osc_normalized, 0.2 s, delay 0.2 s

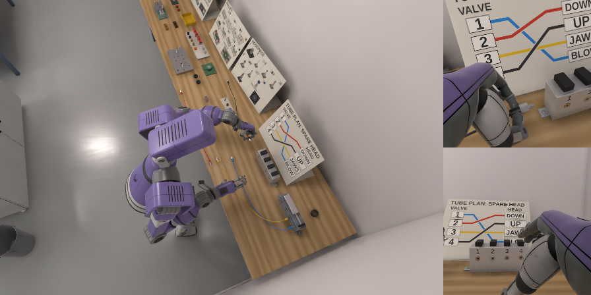R 369 -42 132, 55 55 -63, 82 -19 55, 96, tips 15 -12 123, 21 106 124, 4 106 125, -13 107 122. L 513 204 109, 10 -43 -90, -97 -22 0, 1, tips 19 -34 106, 18 -57 108, 7 -45 63, -10 -43 56. Base. Camera 184 -522 1514, 10 44 -89, 98 -17 2

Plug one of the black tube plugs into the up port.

[0.000, 0.000, 0.000, 0.000, 0.000, 0.000, -1.00, 0.000, 0.000, 0.000, 0.000, 0.000, 0.000, 0.000, 0.000, 0.000, 0.000, 0.000, 0.000, 0.000, 0.000, 0.000, 0.000, 0.000, 0.000, 1.00, 0.000, 0.000, 0.000, 0.000, 0.000, 0.000, 0.000, 0.000, 0.000, 0.000, 0.000, 0.000, -0.007, -0.051, 0.000]
